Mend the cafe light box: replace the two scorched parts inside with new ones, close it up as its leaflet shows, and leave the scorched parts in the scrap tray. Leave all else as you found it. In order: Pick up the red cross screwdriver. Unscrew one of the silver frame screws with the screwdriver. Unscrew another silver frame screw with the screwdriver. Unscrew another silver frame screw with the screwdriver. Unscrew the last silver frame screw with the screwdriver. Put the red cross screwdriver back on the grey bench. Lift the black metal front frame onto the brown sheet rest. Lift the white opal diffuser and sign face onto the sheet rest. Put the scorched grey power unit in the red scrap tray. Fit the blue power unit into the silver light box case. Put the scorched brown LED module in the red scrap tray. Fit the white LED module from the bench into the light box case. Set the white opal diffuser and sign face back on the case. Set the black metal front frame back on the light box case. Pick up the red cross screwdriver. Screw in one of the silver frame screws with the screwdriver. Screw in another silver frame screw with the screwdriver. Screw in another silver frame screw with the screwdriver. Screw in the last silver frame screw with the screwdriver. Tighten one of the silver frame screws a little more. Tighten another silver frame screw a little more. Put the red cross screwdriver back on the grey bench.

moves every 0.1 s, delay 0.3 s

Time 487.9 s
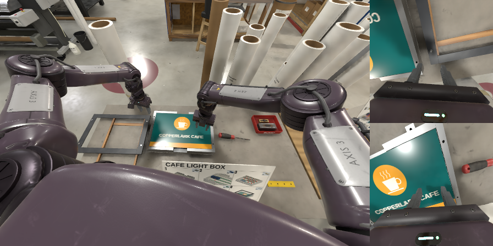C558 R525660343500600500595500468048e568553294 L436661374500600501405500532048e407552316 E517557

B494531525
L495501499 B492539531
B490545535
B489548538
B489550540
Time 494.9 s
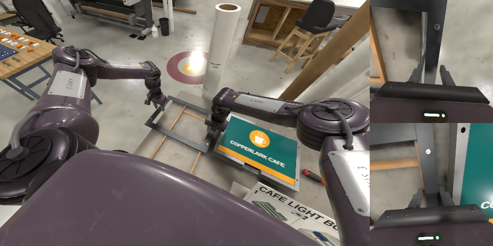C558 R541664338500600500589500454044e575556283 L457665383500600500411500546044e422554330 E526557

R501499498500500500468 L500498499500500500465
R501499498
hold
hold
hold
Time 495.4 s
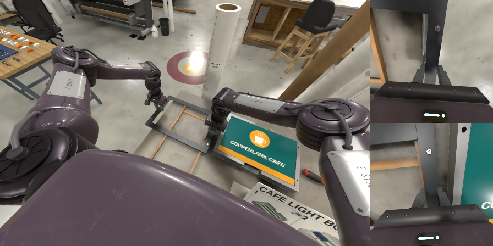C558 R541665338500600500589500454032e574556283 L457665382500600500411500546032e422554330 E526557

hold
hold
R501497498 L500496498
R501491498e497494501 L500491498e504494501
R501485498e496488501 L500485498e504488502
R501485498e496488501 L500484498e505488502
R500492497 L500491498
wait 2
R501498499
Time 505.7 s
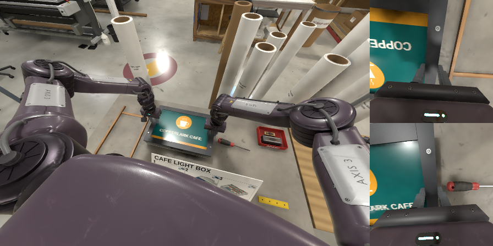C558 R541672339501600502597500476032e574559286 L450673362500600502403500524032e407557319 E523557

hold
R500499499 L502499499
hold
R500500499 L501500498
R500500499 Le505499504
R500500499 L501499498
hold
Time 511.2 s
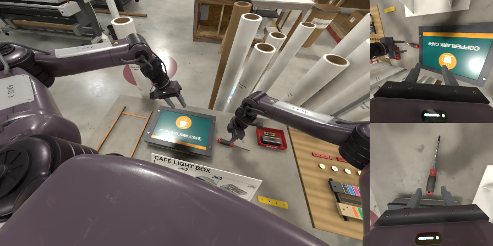C558 R567663330500600500482500402050e601562272 L498617348548586485417551525055e402546316 E523557

R515519492500504500500 L523489492498501493500
R511521493 L519491492498500494500
R505521495 L515493494499500495500
R501515498 L509495496499500497500
R500510499 L506496497499501498500
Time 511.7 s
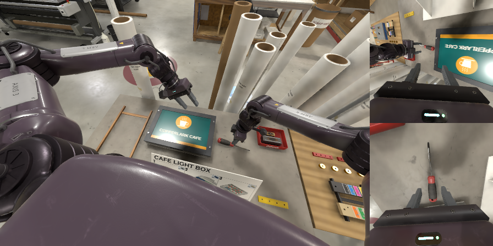C558 R572670327500600499466499406050e602565270 L511611344559578481426562524055e404546318 E523557

hold
R500501498 L501499498500500499500
hold
hold
hold
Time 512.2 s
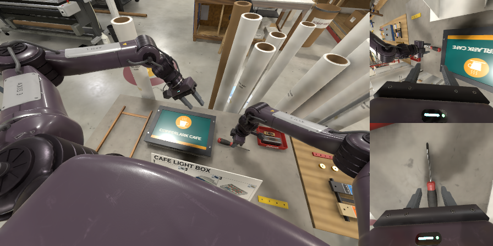C558 R573675327500600499466499406050e601568270 L514610343562576479428566523055e405546318 E523557

hold
R500502499
R499506499
R499511498
R499513498
R500514499
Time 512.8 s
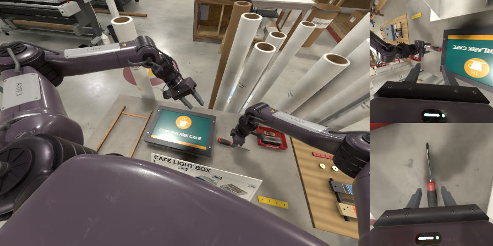C558 R573676327500600499466499406050e600569270 L514610343562575480428566523055e404547318 E523557

R500513500501500500500
R500510500
R500507499
hold
R500500498
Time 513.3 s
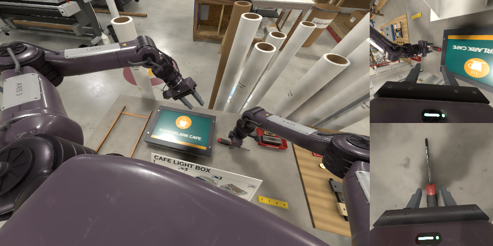C558 R572684327500600500466500406050e598573271 L514610343562575480428566523055e404547318 E523557

hold
hold
R500499499500500500460
R500499499500500500460
R500499498500500500460
hold
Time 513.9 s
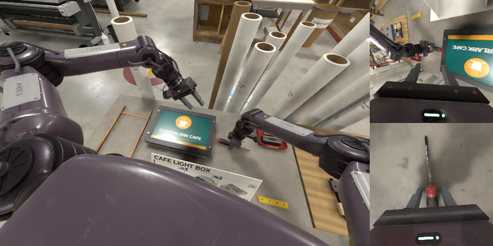C558 R572685327500600500466500406050e597573271 L514610343562575480428566523055e404547318 E523557

R501499498500500500465
hold
hold
hold
hold
hold
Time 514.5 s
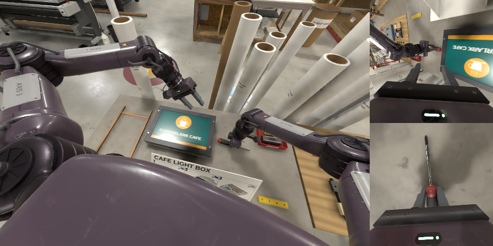C558 R572685327500600500466500406027e597573271 L514610343562575480428566523055e404547318 E523557

hold
R500495499
R500490498
R500484498
R499479498
R498471499
R497465500e506480501
R493464501500500502500
R487466502501500504500
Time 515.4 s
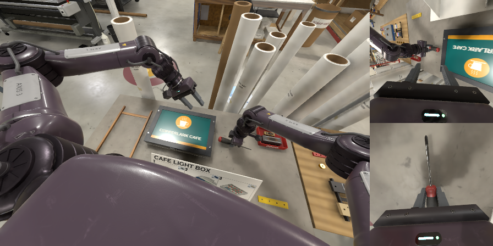C558 R572677327500600500466500406027e601568270 L514610343562575480428566523055e404547318 E523557

R485473502503500509500
R483481502504500514500
R483484503505499516500
R482484503506499517500
R479484504506500517500
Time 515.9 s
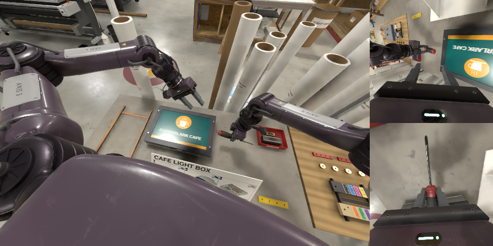C558 R566660329490599503466499406027e607561266 L514609343563575480428566523055e405547318 E523557

R477484504506500516500
R477483504506499516500
R478484504506499517500
R479484504506499517500e505506491
R480484503505500516500
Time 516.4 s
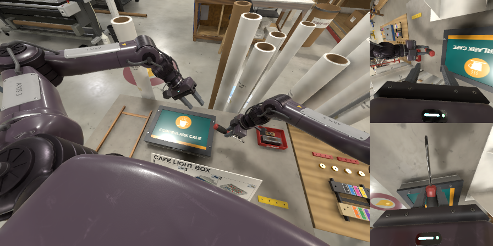C558 R554652332460591513467499405027e613564258 L514609343562575480428566523055e404547318 E523557

R480482503505500514500
R479480503505500512500
R477479505503500508500
R475479505
R477480505
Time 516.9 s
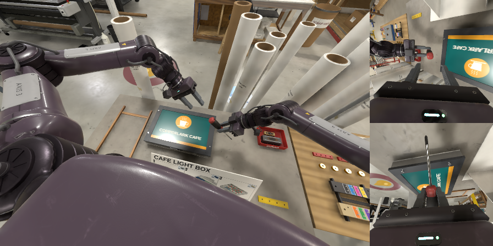C558 R541641335435572521469500405027e615568253 L514609343562575480428566523055e404546318 E523557

R482483504
R488488501
R493492499
R498495499
R500498499
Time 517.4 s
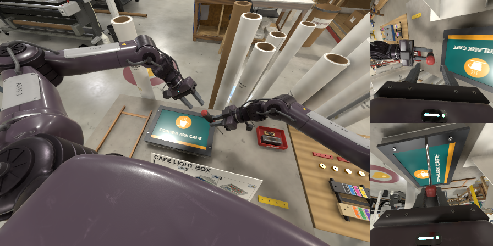C558 R531633337433571522469499405027e613567256 L514609343562575480428566523055e405546318 E523557

hold
hold
hold
L502502498
L505505497
L509509495
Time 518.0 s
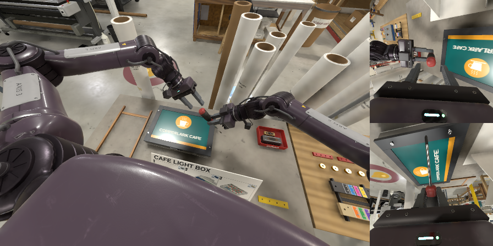C558 R530631338433571522469499405027e613567257 L514609343562575480428566523055e404546318 E523557

L512512494
L514516494
L515518494
L516519493e516504510
L517519493
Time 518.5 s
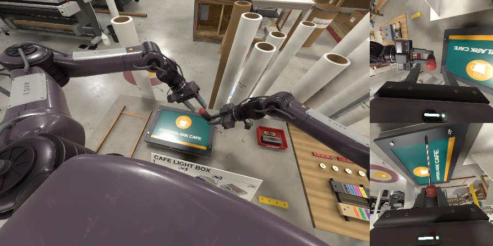C558 R530631338433571522469499405027e613567257 L519615341562575479428566523055e408549321 E523557

L515517494
L512514495
L509509497501500500500
L506506497
hold
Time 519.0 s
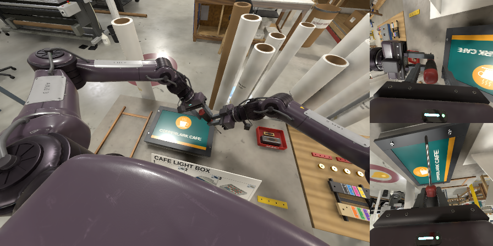C558 R530633338433570522469499405027e612568257 L527627339562575479428566523055e415553325 E523557

L501500498
hold
hold
hold
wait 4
L500500498500500500486
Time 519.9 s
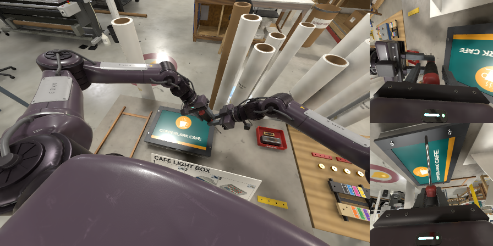C558 R530633338433571522469499405027e613568257 L529628338562576480428565524055e417554326 E523557

L501501497500500500460
L501501497500500500460
L500500498500500500460
L500499499500500500460
L500499499500500500470
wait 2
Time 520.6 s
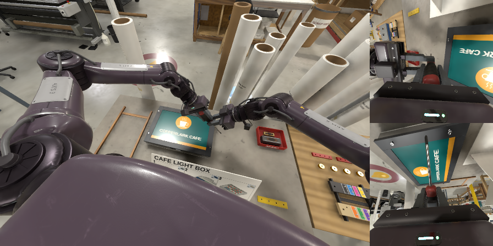C558 R530633338432571522469499405027e613568257 L529629338562576480428566524029e417554326 E523557

hold
hold
hold
R500499498500500500520
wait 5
R501498498
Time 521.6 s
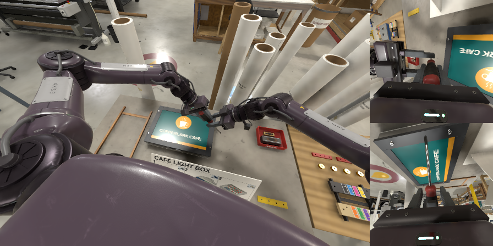C558 R530633337433571522469499405047e613567257 L529629338562576480428565524029e417554326 E523557

R503496497
R507493496
R512488495
R516483494
R519480493
R524480491
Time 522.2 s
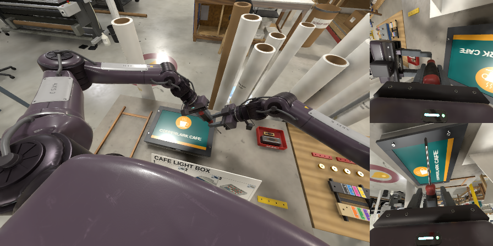C558 R534629336433571522469499405047e615566255 L529629338562576480428565524029e417554326 E523557

R529480490
R534482489
R537486487
R538490486
R538494488
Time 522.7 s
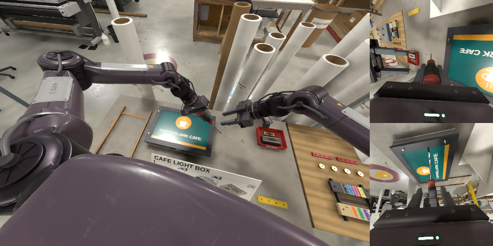C558 R547619332433571522468499405047e621560246 L529629338562576480428565524029e417554326 E523557

R539496490e505490487
R539497490
R536497490
R532498490
R527498491
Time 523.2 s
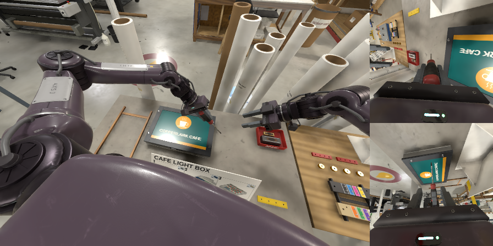C558 R571616326432570522468499405047e625556235 L529629338562576480428565524029e417554326 E523557

R522498493
R516499494
R511500495
R506499497
hold
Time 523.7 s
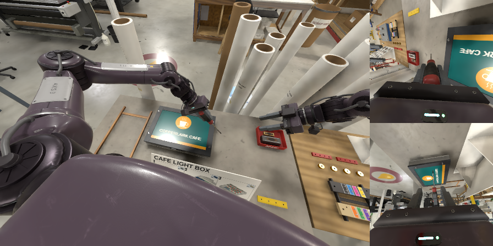C558 R584616323432570522469499405047e626554231 L529629338562576480428565524029e417554326 E523557

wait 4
R498499499
hold
hold
hold
L499499497501501501500
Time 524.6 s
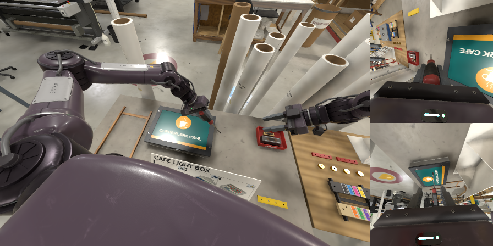C558 R585615322432571522469499405047e626554231 L529629338562576480428565524029e417554326 E523557

R499500499 L500500495502503503500
L501500493504505505500
L502501491505507507500
R499499499 L503501487507509509500
L503502485508511511500
L503502484509513513500
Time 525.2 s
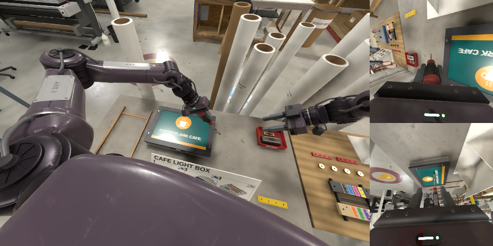C558 R585616322432571522469499405047e626554231 L530629335555581480426559532029e421552328 E523557

L504502483510514514500
L504501483511515514500
L503501484511515514500e547480503
L502501486510515514500
L501501487510514514500
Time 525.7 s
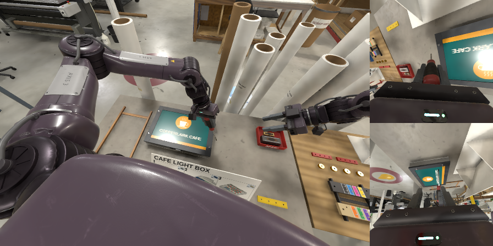C558 R585616322432571522469499405047e626554231 L532631327529595485426532559029e440545333 E523557

L501501489510513513500
L501501491509512511500
L502502490505507506500
L503504489
L501505493500500500500
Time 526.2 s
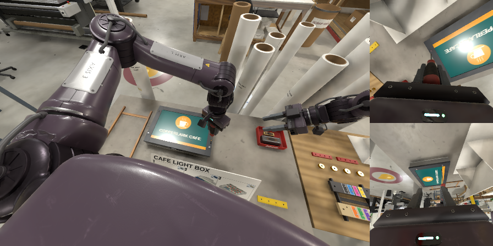C558 R585615322432570522469499405047e625553231 L533632321502600499440502580029e463536331 E523557

L499505497
hold
hold
hold
hold
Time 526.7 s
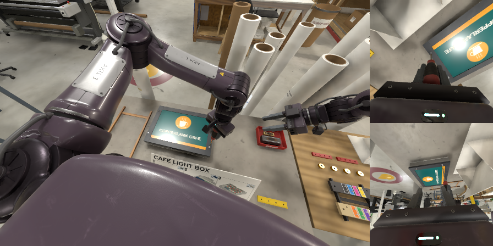C558 R585615323432571522469499405047e626553231 L534634318500600501442500581029e467538330 E523557

hold
L497499499
hold
L497499500
hold
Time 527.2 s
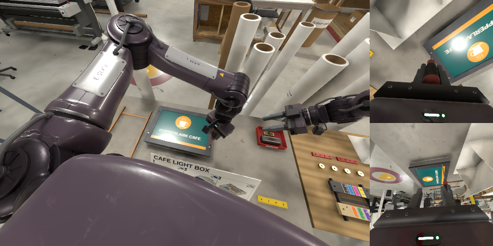C558 R585615322432570522469499405047e625553231 L534634318500600500442500581029e466538331 E523557

hold
hold
L500500499
L500502499
L499503499
L499504499
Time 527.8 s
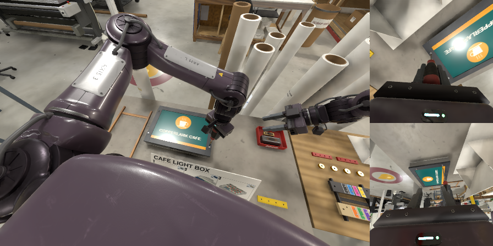C558 R585615322432570522469499405047e626553231 L534634318500600501442500581029e466538331 E523557

L499504500
L499504500
L499503499
L499503499500501500500
L498501499500504500500
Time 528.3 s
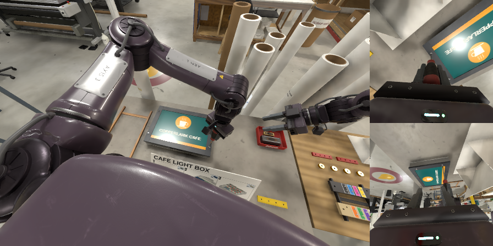C558 R585615322432570522469499405047e626553231 L535637318500600500442500581029e467539331 E523557

L498499499500509500500
L498499499500517500500e504493498
L498499499500524500500
L498499499500531500500
L499499499500538501500
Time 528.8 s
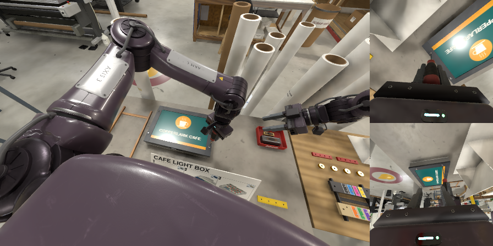C558 R585615322432570522469499405047e626553231 L535638318500600501451500587029e468538330 E523557

L499500499500545501500e509487495
L499500499500550501500
L499500499500551500500
L498500499500551500500e508486493
L498500499500551500500
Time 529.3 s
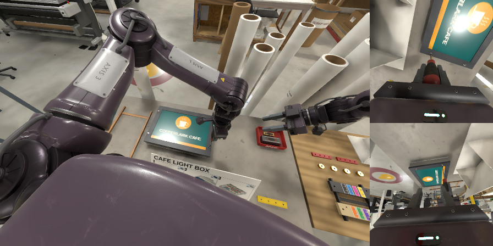C558 R585616322432570522469499405047e625554231 L535639319500600500529500596029e470533328 E523557

L499500499500551500500
L499500498500551500500e511486491
L499499498500552500500
L499499498501552500500
L499499498501551500500
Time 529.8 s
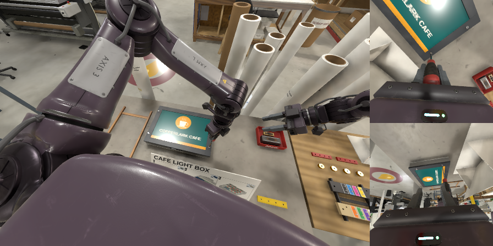C558 R585616323432570522469499405047e626554231 L535639319500600500592500539029e474524325 E523557

L498499499500551500500e505496495
L498499499500551500500e500503501
L498499500500551500500e500502501
L498499500499551500500e501501500
L498500499500552500500e501501500
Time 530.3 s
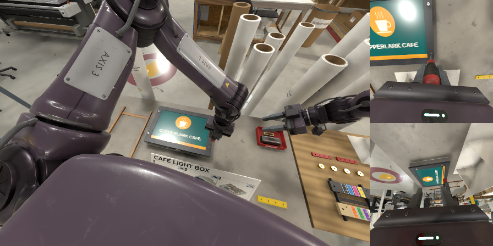C558 R585615323432570522469499405047e625554232 L535638318500600500583500445029e477520322 E523557

L498500499500552500500e501502500
L497500499500552500500e500502501
L497500499500551500500e499502502
L497500499500547500500e501501500
L498500500500542500500e502502500
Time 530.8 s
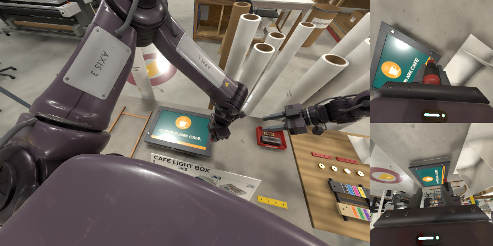C558 R585615323432570522469499405047e625553231 L535638318500600500490500400029e476520321 E523557

L498500499500535500500e501503501
L498500499500528500500
L498500499500519500500
L499500499499512501500
L499500499499506501500
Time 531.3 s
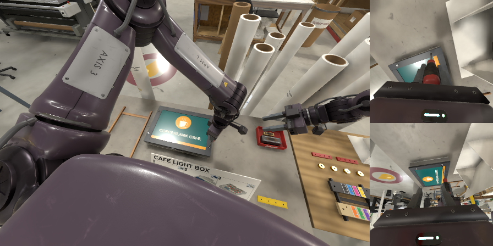C558 R585615323432570522469499405047e626554231 L535638318500600501429501429029e476519321 E523557

L498500499500502500500
hold
hold
hold
hold
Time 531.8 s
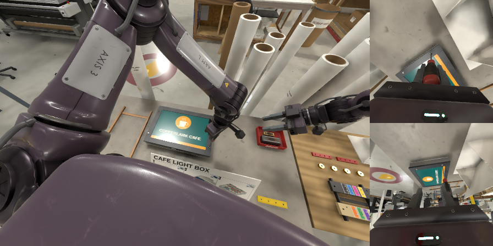C558 R585615323432570522469499405047e625554231 L535638318500600501419500442029e477518321 E523557

L498497499
L498495499
L498492499
L499492499500499500500
L499495499500496500500
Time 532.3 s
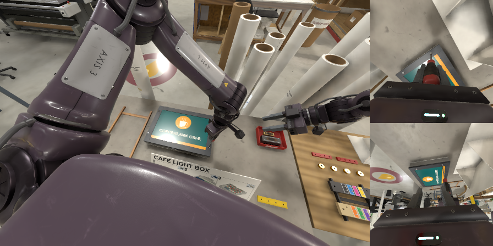C558 R585615323432570522469499405047e625554231 L534638318500600501419500442029e476518320 E523557

L499498499500491500500
L499499500500483500500
L499499500500476499500
L499499500500468499500
L499499499500462500500
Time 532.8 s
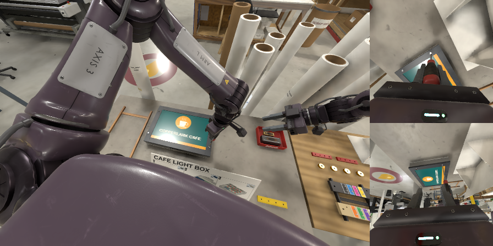C558 R585615323432570522469499405047e626554231 L534636318499600500425500434029e475518321 E523557

L499499499500456500500
L499499498500451500500
L499499499500449500500
L500499500501448500500e498514506
L499499500500449500500
